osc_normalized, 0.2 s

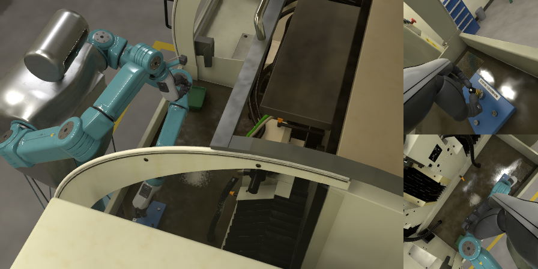R 456 120 471, 13 86 -50, 17 -52 -84, 0, tips 15 48 122, 23 49 125, 8 49 124. L 405 -122 47, 1 1 -100, 10 99 1, 8, tips 18 -30 106, 18 -62 108, 7 -44 63. Base. Camera 964 -867 1666, -25 55 -79, 91 42 0

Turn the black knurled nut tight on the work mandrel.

[0.000, 0.000, 0.000, 0.000, 0.000, 0.000, 1.00, 0.000, 0.000, 0.000, 0.000, 0.000, 0.000, 0.000, 0.000, 0.000, -0.003, 0.005, 0.000, 0.001, 0.003, 0.465, 0.85, 0.000, 0.000, 0.000, 0.000, 0.000, 0.000, 0.000, 0.008, 0.032, 0.000, 0.000, 0.000]
